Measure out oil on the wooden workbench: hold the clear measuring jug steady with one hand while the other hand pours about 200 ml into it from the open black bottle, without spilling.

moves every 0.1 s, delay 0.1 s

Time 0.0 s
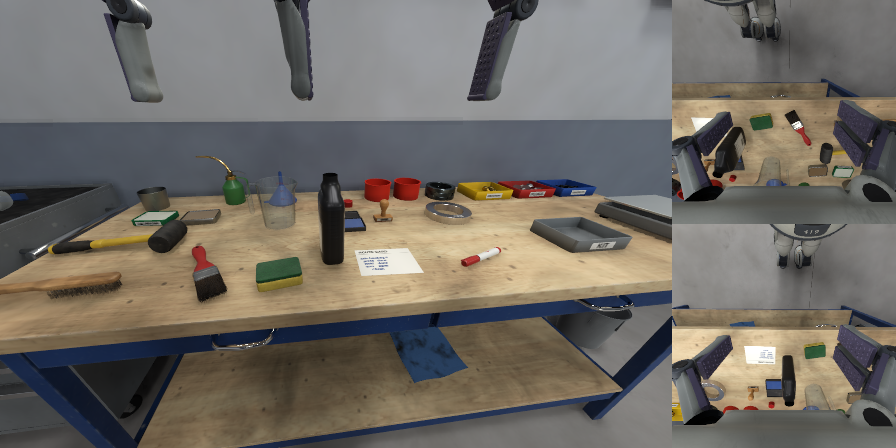C527 R511500295500600500401500487120e561476264 L449500294500600500401500487120e424477242

hold
R500504503499500500500 L499506504498500500500
R499513506498500500500e499505502 L498521515495500499500e497512519
R499523508497500500500e504517515 L497542528490500499500e495526536
R498535511496500500500e510533534 L496562536487500499500e494539548
R498546520494500499500e508541542 L496567535487500499500e494543545
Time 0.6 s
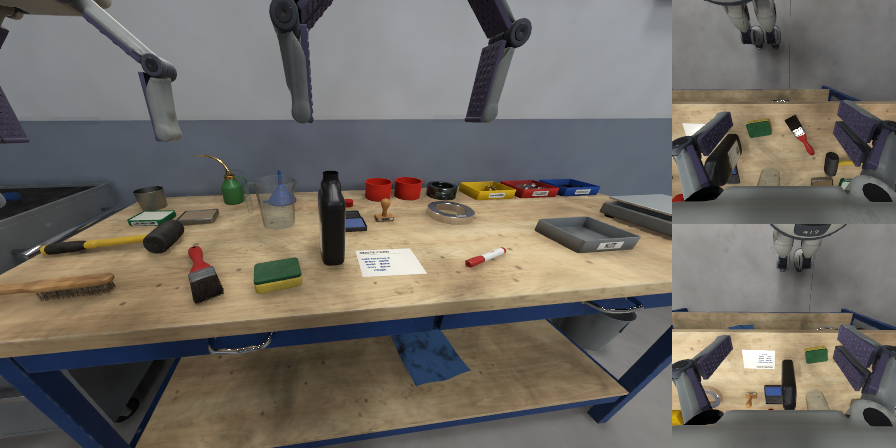C527 R510506297500600495401500489120e562479269 L448512303501599487401500489120e421482254

R498550522492500499500e502540538 L497561525489500499500e495541538
R498546519491500499500e498538531 L498551518491500499500e496538530
R498540516492500500500e498535525 L498544514493500499500e497535523
R499538514493500500500e497534522 L499542511494500499500e497534520
R499539513494500499500e497534520 L499543510494500499500e497534519
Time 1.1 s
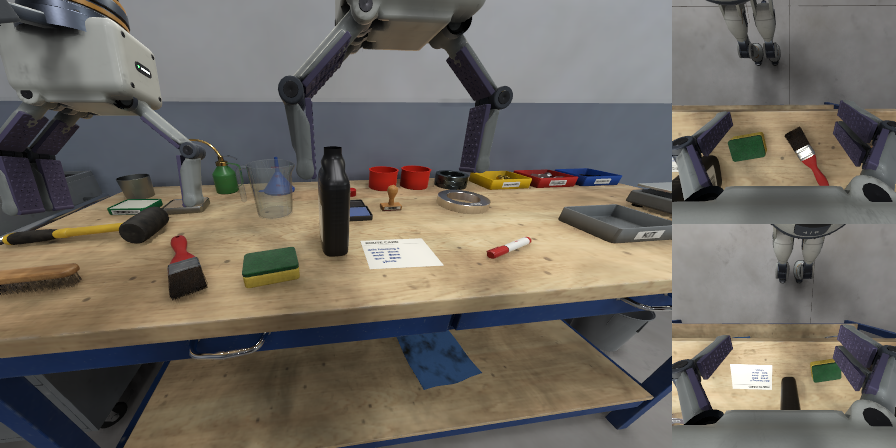C527 R509513297501598483401499489120e561481273 L446523303503596472401500489120e418484259

R499535511495500499500e497532517 L499537509495500499500e498532516
R499526507497500499500e496528512 L499527506496500499500e500528512
Re497516506 L500513503e501516506
R500503500 L500503500e501505502
hold
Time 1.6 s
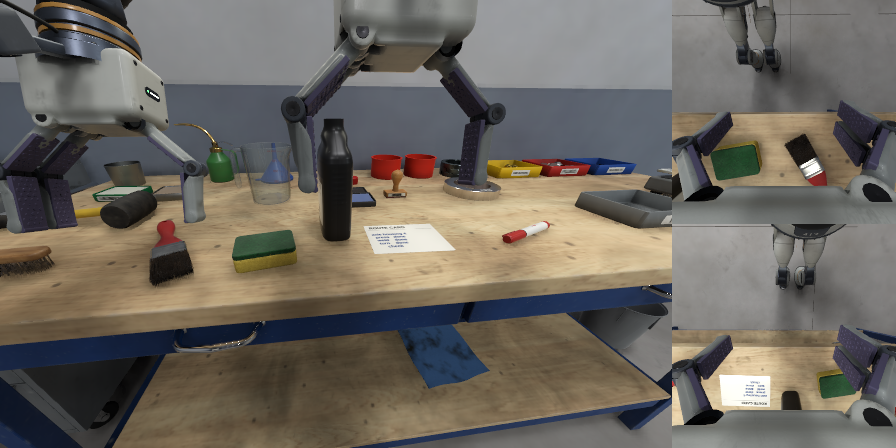C528 R513515293502597477401500489120e564485273 L450526299504594466401501489120e423488257

R500502501499500500500
hold
R500501500
R498502499500500501476 L500501502501499499500
R495502498500500504500 L499500507502498497500
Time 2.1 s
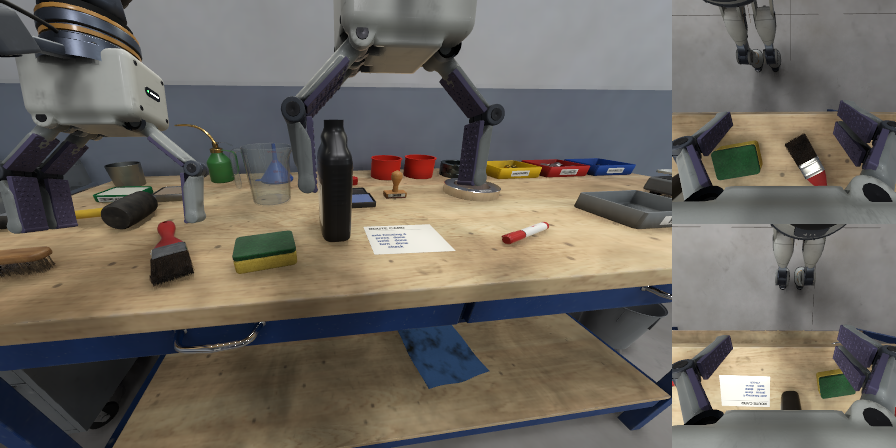C527 R511516292502597476401499489120e562486272 L448527298505594467401501488120e420488256

R489503496499501509500 L498498515503496493500
R482505494498502515500e516508506 L497496524505494488500
R476506492497503520500e522516513 L498496532507491484500
R471506491496504524500e527524518 L499497538508489481500
R469505490494506526500e528529519 L500497540508487479500
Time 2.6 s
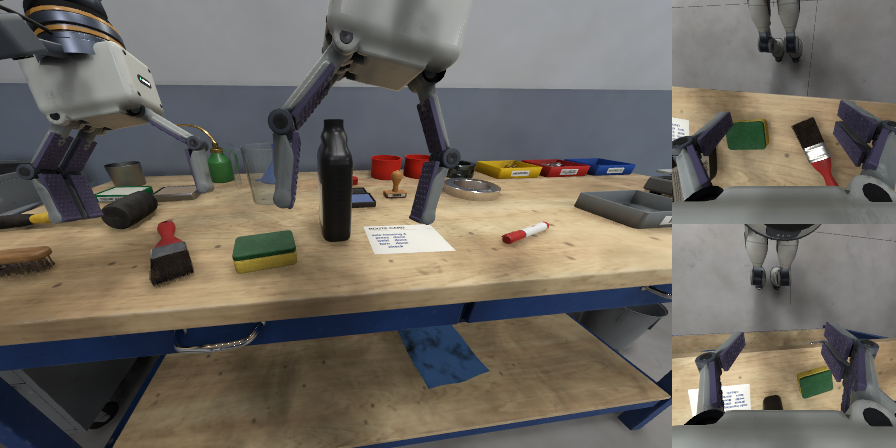C528 R505517290480595474403477492096e570488275 L449525310525594475404520479120e421491261

R469502491493507527500e527528516 L500497539507485478500
R471498492492509526500e527525510 L499498537506484478500
R473494492491510526500 L498497536505483478500
R475492493489510525500 L498498534503482478500
R476490494488511525500 L499498533502481478500
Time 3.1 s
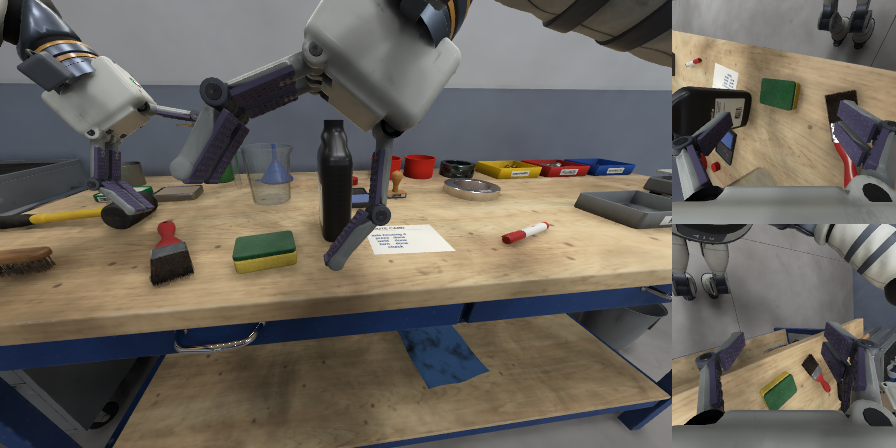C527 R488517285439573470422438510096e580500281 L446524327562578496427556460120e416502266

R478489497488512524500 L500499531501481479500
R481489499487513523500 L501500530500481479500
R484488502486514521500 L501501528499481479500
R487488505485514520500 L500501526498480480500
R489489507485514519500 L500501525496480480500
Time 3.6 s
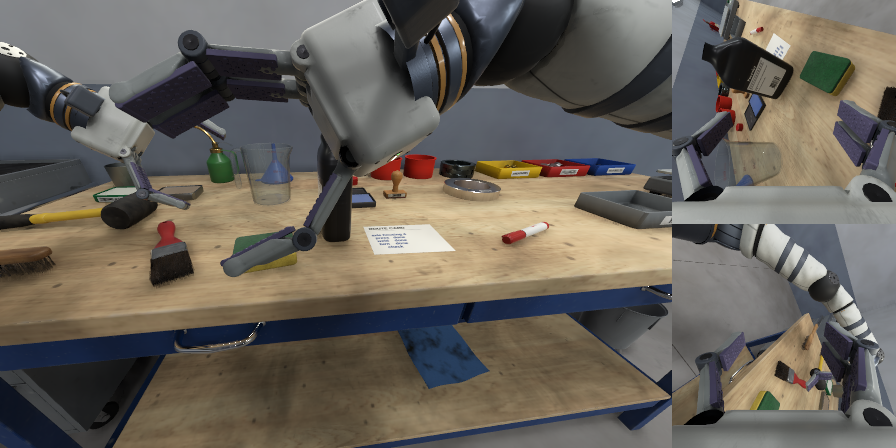C527 R477511284409534476459420543096e592511281 L447524343584549522472575440120e405511265

R491490509485515519500 L500501524496480480500
R493491511484516518500 L500503523495480481500
R495492513484517516500 L500503521494479482500
R497493515483517515500 L500503520493479482500
R499494517484517514500 L501503518493479482500
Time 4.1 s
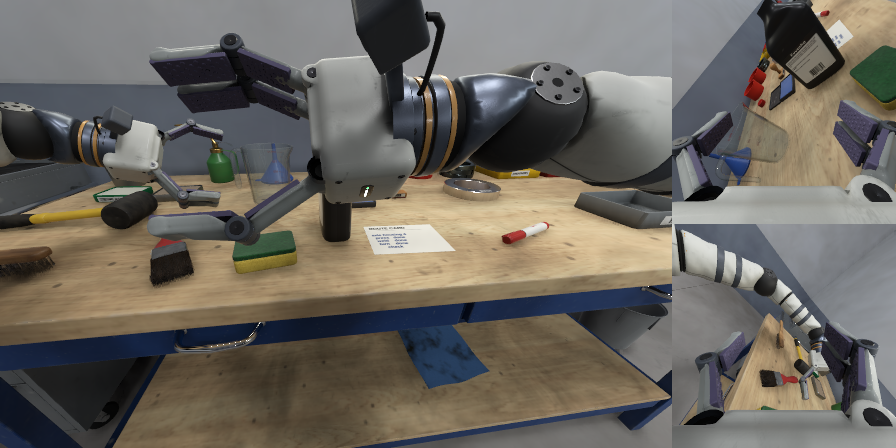C527 R473507290400502499498429570096e597515279 L447525355584525549519570431120e396516260

R500496519484518513500 L502505517493479482500
R502498520483519512500 L503505516492479483500
R505501521483519511500 L503506515492479484500
R507503523483519510500 L503506514491479484500
R508506524484520509500 L504508513491479484500
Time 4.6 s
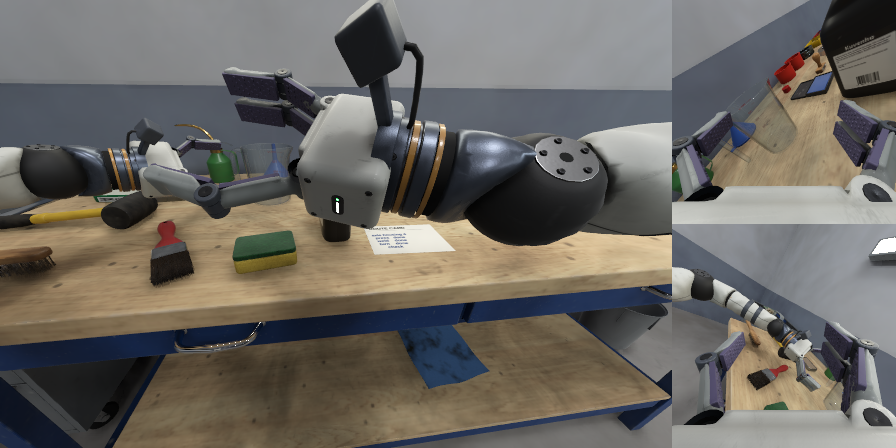C527 R475506301407485533536456582096e596510277 L448528364566511574561549438120e391519256

R509508524483521508500 L504508512490479485500
R511511524483522507500e486492506 L504509512490478486500
R512512524484522506500e483494508 L505509511490478486500
R514515524484522505500e482498511 L505511510489478487500e512496510
R516516523484523504500e481496509 L506512508489478487500
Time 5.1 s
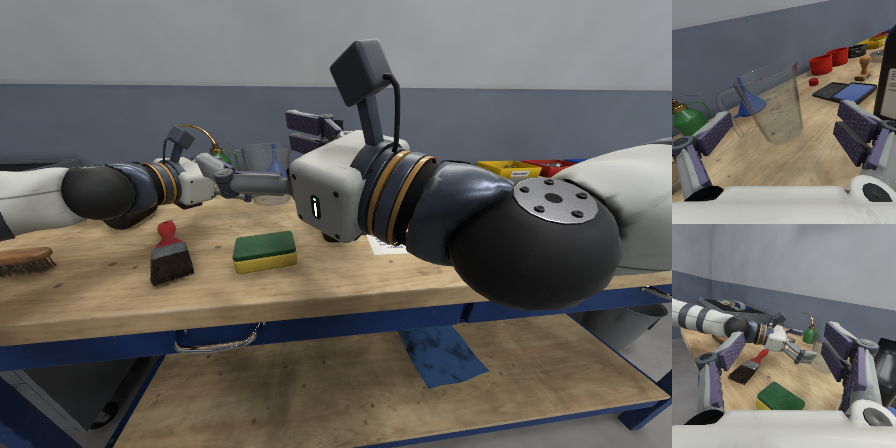C527 R480511312425488565566482573096e591507279 L449532369540511591588523458120e392521258

R519517521485524502500e479493507 L506510505490479489500
R520518521486524501500e478490505 L507511504490481490500
R521519520486525500500 L505509503492484493500
R523520519487525499500 L504507501494489495500
R524519517488524498500 L503505500496493497500
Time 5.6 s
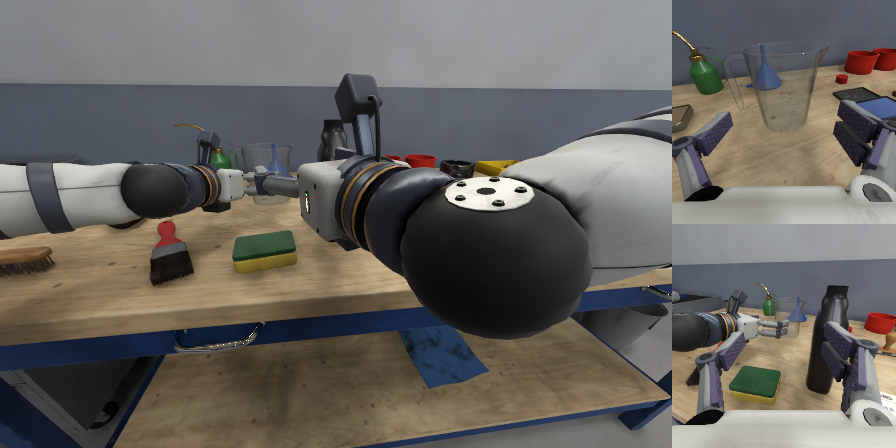C527 R492521324462508592592501538096e579503283 L452537372511523597599501488120e401517265

R523516514490522498500
R520512511492518498500
R514509507494513498500
R508505504497508498500
hold
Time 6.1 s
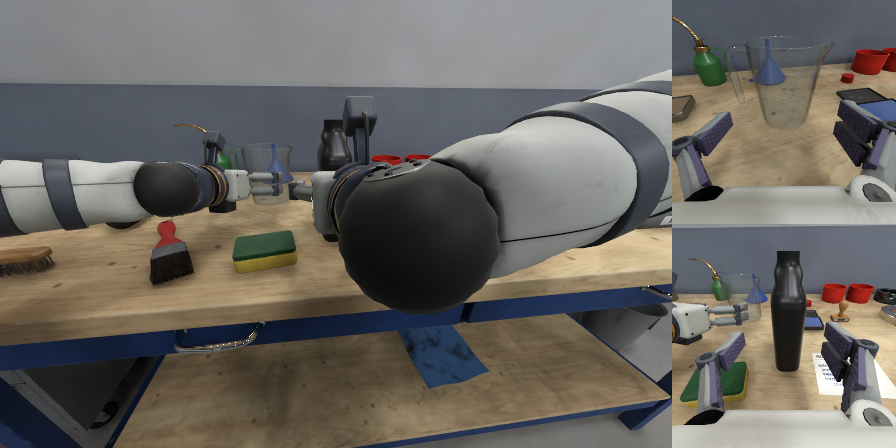C527 R501527329488521597599501512096e573501284 L452538372509524597600500491120e403516266

hold
R499501503499500500500 L500501504500501500500
R499503508 L500502509500502500500
R499504515 L500503518500503500500
R498503521 L501504524500503500500
